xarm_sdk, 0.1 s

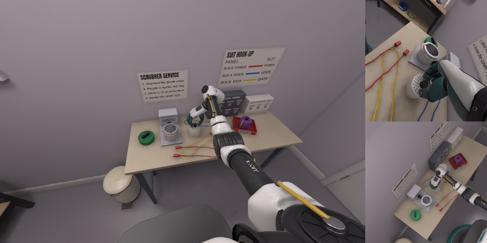R 591 -257 94, -1 0 -100, 18 98 0, 32, tips 15 23 124, 21 70 126, 4 70 125, -12 71 122, -28 73 109. Base. Camera 78 -26 658, 69 -19 -70, -27 -96 0
arm.set_servo_cartesian([591.0, -256.6, 94.3, -180.0, -0.6, 169.7])
arm.set_gripper_position(285)
arm.move_thumb(14.8, 23.0, 124.5)
arm.move_index(21.0, 70.5, 125.5)
arm.move_middle(3.6, 70.0, 125.3)
arm.move_ring(-12.3, 70.7, 121.8)
arm.move_little(-27.8, 72.8, 108.9)
base.move(0.0, 0.0, 0.0)

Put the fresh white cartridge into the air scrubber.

arm.set_servo_cartesian([590.5, -256.3, 92.2, -179.9, -0.5, 169.8])
arm.set_gripper_position(289)
arm.move_thumb(15.1, 22.9, 124.6)
arm.move_index(21.0, 70.4, 125.5)
arm.move_ring(-12.2, 70.2, 121.7)
arm.move_little(-27.8, 73.0, 108.9)
base.move(0.0, -0.1, 0.0)
